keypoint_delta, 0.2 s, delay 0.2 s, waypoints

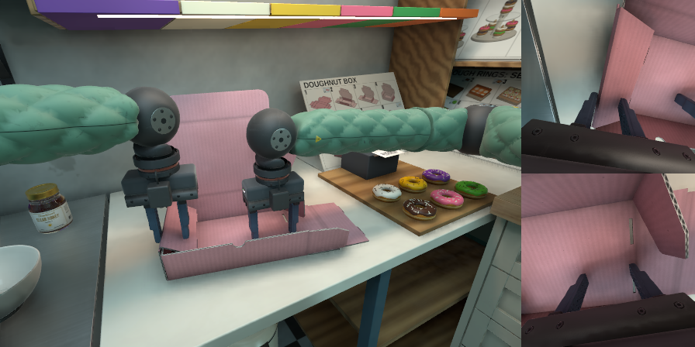R 13 339 466, 0 100 0, 96 0 29, 70. L -172 289 407, -1 100 0, 98 1 21, 36. Base. Camera 354, -2 40 91, 100 4 0

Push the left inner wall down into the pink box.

R501504500494499498503500502 L497504500498500499506500501 B500500500
